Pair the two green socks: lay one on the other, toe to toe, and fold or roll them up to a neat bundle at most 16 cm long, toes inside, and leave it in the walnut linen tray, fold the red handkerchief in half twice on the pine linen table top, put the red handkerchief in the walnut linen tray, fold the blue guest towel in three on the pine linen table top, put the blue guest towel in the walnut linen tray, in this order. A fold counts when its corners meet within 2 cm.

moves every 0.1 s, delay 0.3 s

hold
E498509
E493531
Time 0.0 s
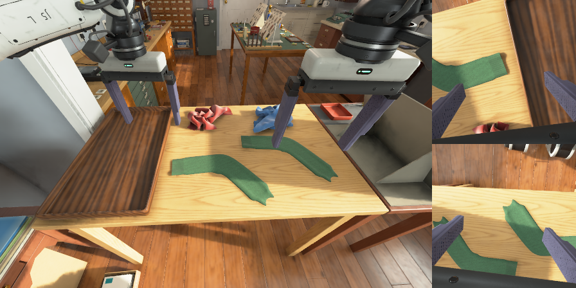C546 R548560313498600501400498508128e609524278 L455571343500600500401500510128e400520294 E503545

E489552
E487559
E491544
hold
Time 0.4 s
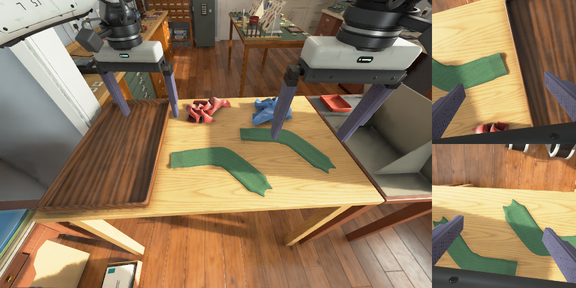C550 R546559315498600501400498506128e608523281 L453569343500600500400500509128e399519294 E502549

hold
hold
hold
hold
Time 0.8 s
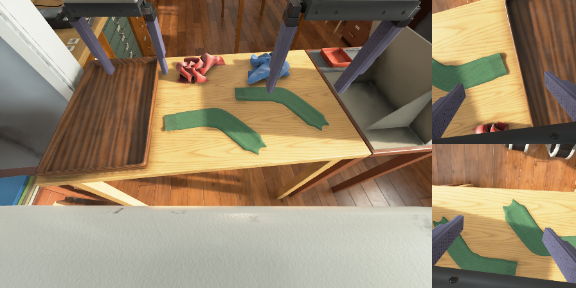C560 R543556319498600500400498502128e606519287 L449566344500600500400500505128e397516292 E500560

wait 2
B508500494
B522500484
B537499473
B548498466
R501501501 L501501502 B553498462
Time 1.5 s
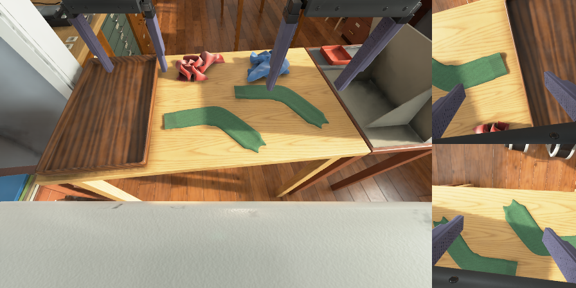C560 R543556319498600501400498502128e607520288 L449566344500600500400500505128e397516293 E500560

B552499463
B544499468
B530499478
B513499490
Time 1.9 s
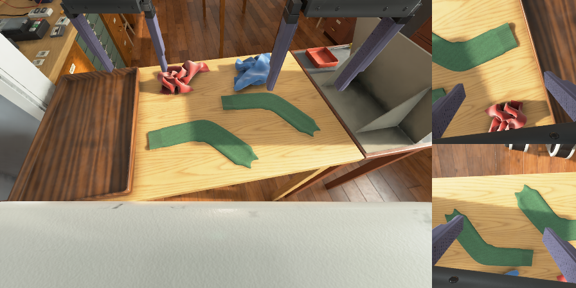C560 R543556319498600501400498502128e606519287 L449566344500600500400500505128e397516292 E500560

hold
L499498497
hold
R500501502 L500501501
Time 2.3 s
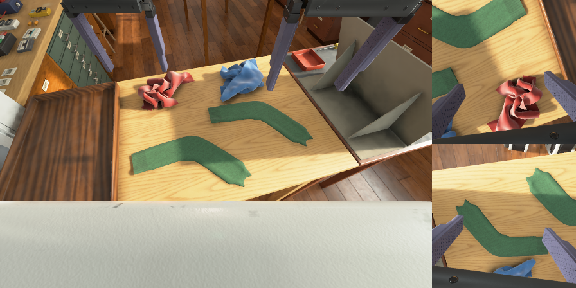C561 R543556319498600500400498502128e606519287 L449566344500600499400500505128e397516292 E500560

hold
hold
R510507505500505500492e508497492 L514506503501499500492
R519515510500509500484e516493485 L529513507501498500484
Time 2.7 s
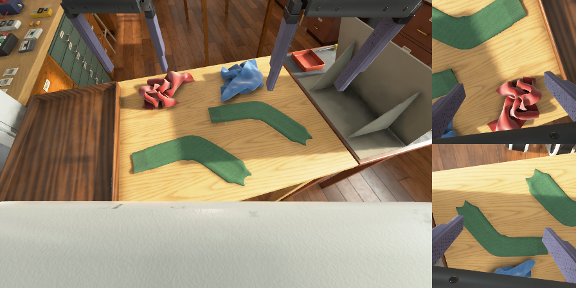C560 R543556319498600500400498502128e606519287 L449566344500600500400500505128e397516292 E500560

R523518512500511500500e517492483 L535515508501498500500
R521518511500511500482 L532515507501497500488
R519519510500511500500 L529516507501497500500
R518520511501511500492e510507492 L529516508502497500492
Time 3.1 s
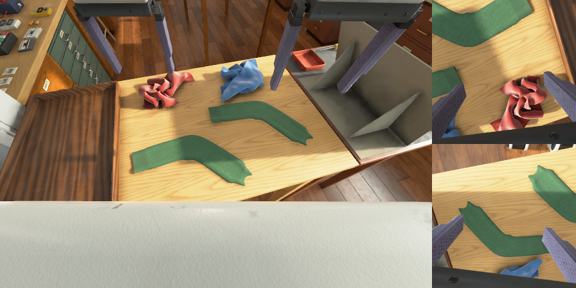C560 R547559321498600500400498509123e610518284 L455569345500600501400500503116e401516295 E500560

R518521510501511500500 L530517507502498500500
R517521509500511500492 L528518506502498500492
R515522508500510500500 L526520507501498500500
R515523508500510500492 L525519507501497499492
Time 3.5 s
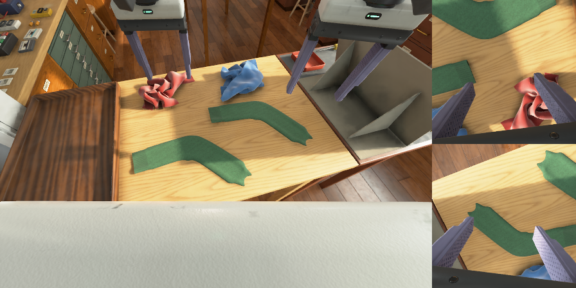C560 R556568326498600501403498526097e615520280 L468576348500600502400500499096e411519300 E500560

R513523507500511500500 L524519507502497499500
R511523507500511500495 L522519506502498500495
R510524507501509499500 L520520506501498500500
R510525507501508499495 L519520506501498500495
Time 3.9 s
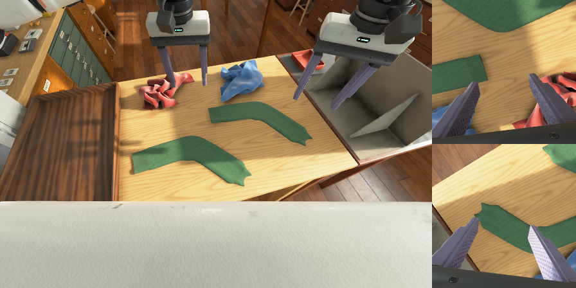C560 R564578330498600501409498541081e618524277 L480584351499600504400500495080e421522304 E500560

R509525506500508500500 L519521505
R509526506500508500495 L519522505501499500495
R508527506501508500500 L519523505
R506528505501507500495 L518524504501499499495
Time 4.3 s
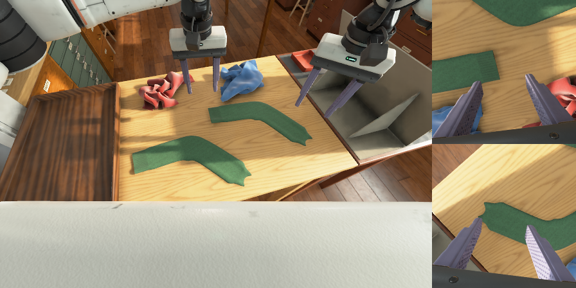C560 R569588332499600501416499554071e619528276 L489593353499600505400499492070e430527306 E500560

R505529505500507500500 L517525504501498499500
R504530505500508500495e499506502 L516525504501498500495
R504531505500508500500 L515526504
R502529504501507500500 L512524504501499500500
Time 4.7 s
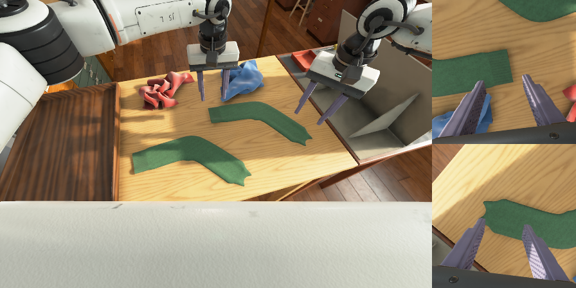C560 R573600335499600501423498563061e620533276 L497603355499600506400500490060e439532306 E500560

R501518502501504500500 L507514503
R500506500 L502505501
hold
hold
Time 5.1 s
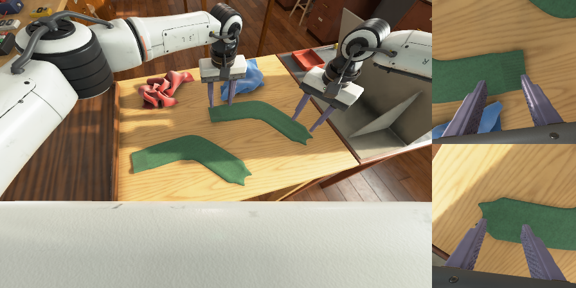C560 R574612336499600501430499572056e619536277 L504613357499600506401500488055e448538306 E500560

R500505500 L500505500
R500510500 L501509500
R499512500 L501511500
R499511500 L501511500
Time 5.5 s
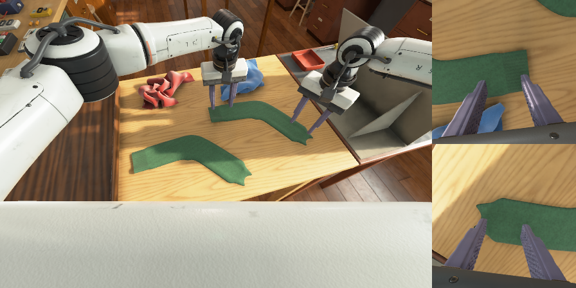C560 R574614336499600502431498573056e619536277 L504615357499600507401500488055e448539306 E500560

R500511500 L500512500
R500512501 L500512500
R500511501 L500511500
R500509500 L500511500
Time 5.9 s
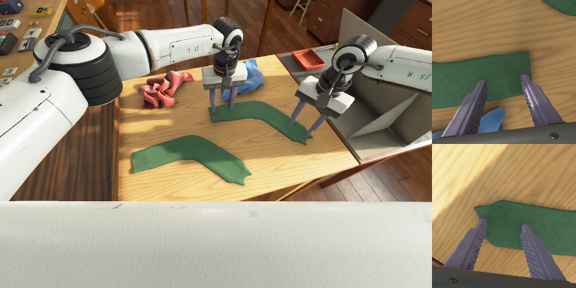C560 R574618336499600502431498572056e618538277 L505619357499600507401500488055e449541305 E500560

R500506499 L500507500
hold
hold
R501502500 L500503500
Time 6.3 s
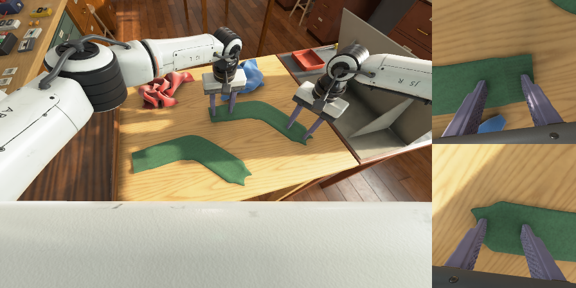C560 R574623337499600502431498572056e618540278 L505624357499600507401500488055e450544305 E500560

R501503500 L500504500
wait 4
R500503501499500500493 L501504501500500500494
R499503502499500500490 L503504501500500500490
R499503503500500500490 L504504501500500500490
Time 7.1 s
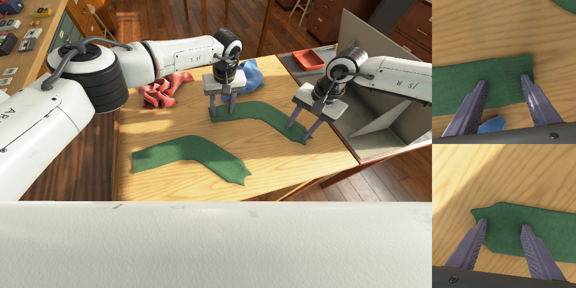C560 R574624337499600502431498572056e618540278 L505624357499600507401500488055e451544305 E500560

R498503503 L503504501500500500490
R498503502499501500490 L503504500
R498503503499500500490 L503504500500500500493
R498503503500500500495 L504504501
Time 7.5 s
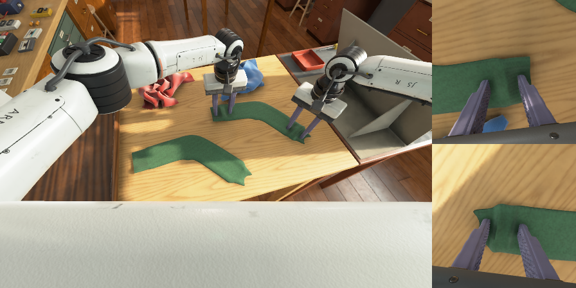C560 R574624337499600502431498572046e617540278 L506624358499600507401500488038e452544305 E500560

R498503503500500500490 L504504501500500500493
R498503503 L504504500
R498503503500500500492 L503504500500500500494
R498503503 L504504501
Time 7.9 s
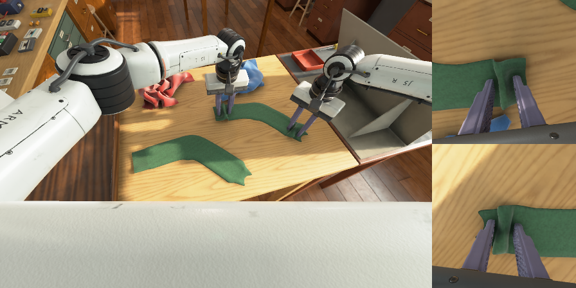C560 R573624339499600502431498573026e617541279 L507624358499600507401500488024e454544304 E500560

R498503502500500500494 L504503501500500500494
R497503502 L504503500
R497503502499500500496 L503504500500500500496
R497503503 L504504501
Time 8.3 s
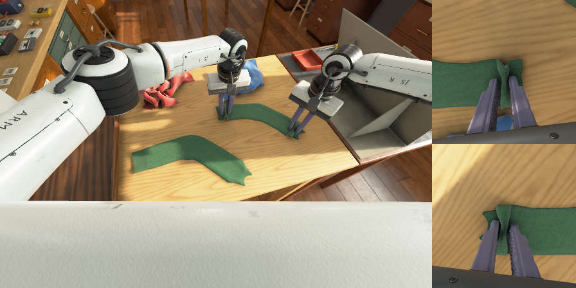C560 R572624340499600502431498573012e616541280 L508624358499600507401500488012e456545304 E500560

R498503503500500500495 L504503501500500500495
R498503503 L504504501
R498503503 L504504500
hold
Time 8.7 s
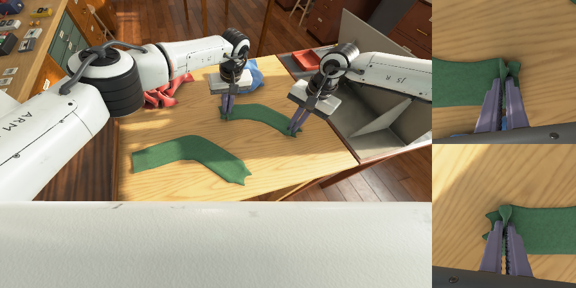C560 R571624340499600501431498572004e615541281 L510624358499600507401500488004e458545303 E500560

hold
R499503501
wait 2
R499494501 L501494500
R499485500 L501485500
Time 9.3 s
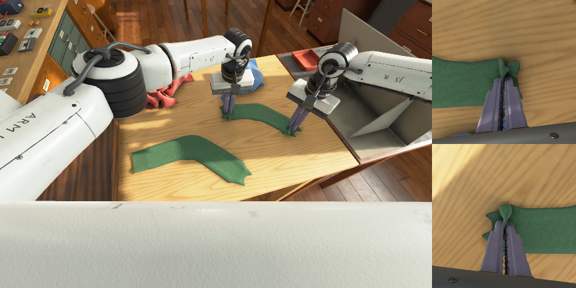C560 R571624341499600502431498573004e614541282 L511624359499600508401499488004e459545303 E500560

R499479500 L499480500
R500479499 L499479499
R499480499 L500481499
R498482498 L499482498
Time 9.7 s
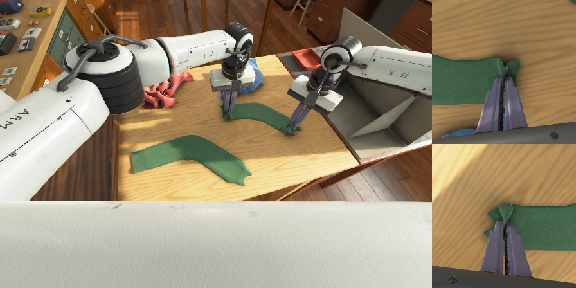C560 R570620341499600502431498573004e614540281 L511620358499600508401500488004e458543303 E500560

R499483498 L498482498
R498484498 L497482497
R495483497 L494483495499499500500
R490483495500498500500 L489483493
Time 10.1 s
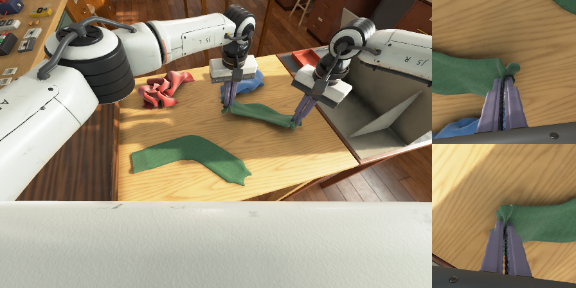C560 R570611340499600502431498573004e615536281 L510612358499600508401500488004e456538304 E500560

R483482492499497500500 L482483487498498500500
R476482489499498500500 L476482483498498500500
R471483487500498499500 L471482481498498500500
R468484487500497500500e489489510 L467484479498497500500
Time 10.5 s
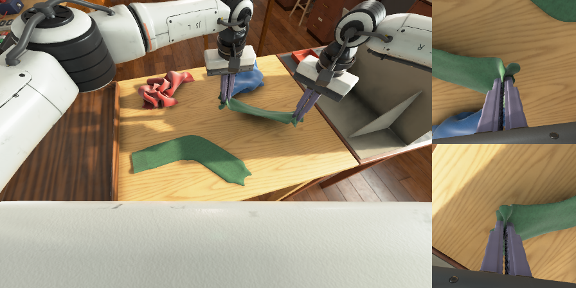C560 R567604338499600502430498571004e615534281 L507604355499600507401500487004e450534306 E500560

R467485485 L464487478498497500500e455488495
R467488484499498500500 L464489478498498500500
R469491484500497500500 L466492478498498500500
R471495485 L468496480498498500500
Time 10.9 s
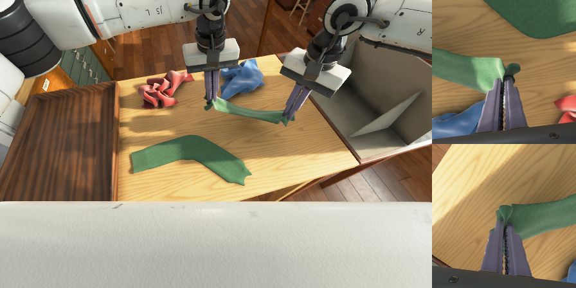C560 R554596333499600502427498569004e612530284 L494596347499600506402500483004e432528306 E500560

R473497487500498500500 L471498482498498500500
R475500488499498500500 L474500483498498501500
R476501489499498501500 L475501483499498501500
R476502488500498501500 L475501483499498500500
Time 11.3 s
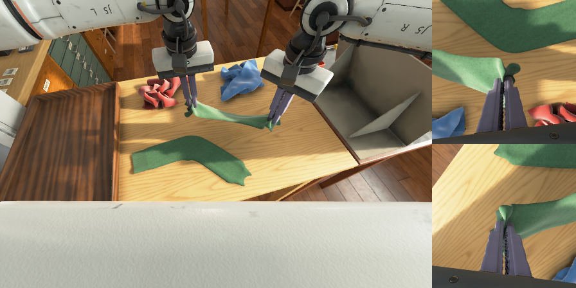C560 R540593326499600502426498567004e606528289 L479594338500600504402501480004e414526302 E500560

R476502488500498500500 L475501484499498500500
R477501488500497500500 L476500485498498500500
R477501488 L477501485498498500500
R477501488500498501500 L477502485499498500500
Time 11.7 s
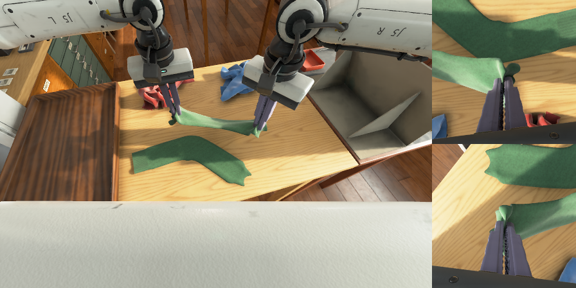C560 R530594321499600501424498565004e599528294 L468594331500600503403500477004e402526297 E500560

R478502488500498500500 L478503485499498500500
R478503488500498500500 L478504485499498500500
R478504489500498500500 L478504485499498500500
R480504490500498501500 L480503485499498500500
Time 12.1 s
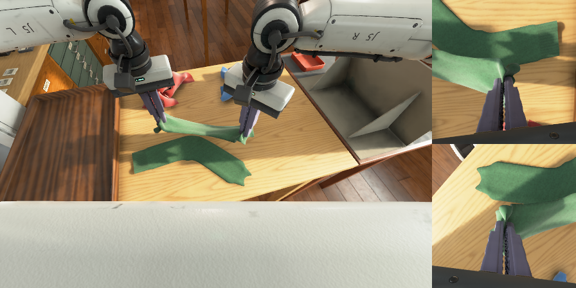C560 R519594316499600501422498562004e592528298 L458595324500600502403501474004e392527291 E500560

R488503493 L488502491e490498490
R496501497500499500500 L496501497499499501500
hold
hold
